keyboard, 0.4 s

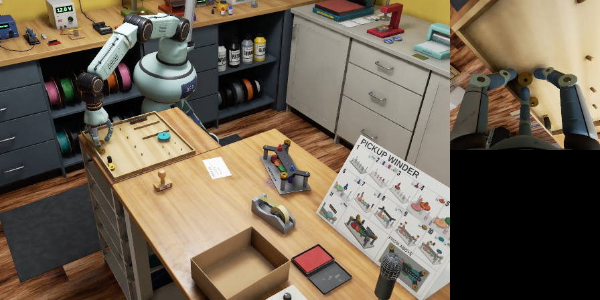R -501 997 1539, 0 100 0, 89 0 -46, 36, tips 0 -26 146, 22 13 146, -22 13 146. Base. Camera 1824, 0 56 83, 100 -1 0

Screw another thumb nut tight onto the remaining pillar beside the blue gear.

> f2
